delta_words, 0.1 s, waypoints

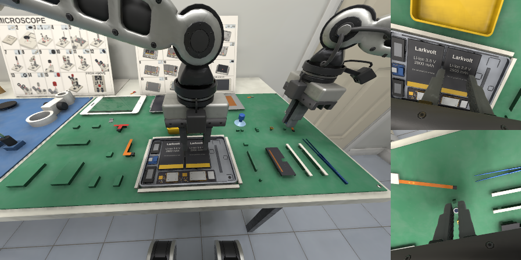R 268 226 295, 0 100 1, 5 1 -100, 9. L -1 229 209, 0 100 1, 100 0 4, 36. Base. Head 0 41. Camera 261, 0 66 75, 100 0 0

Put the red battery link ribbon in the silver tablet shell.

R left 15 up 5 near 8 tipnear 1 ccw 1 close 1 L left 15 up 4 away 8 tipaway 0 close 21 B500500500 E498497
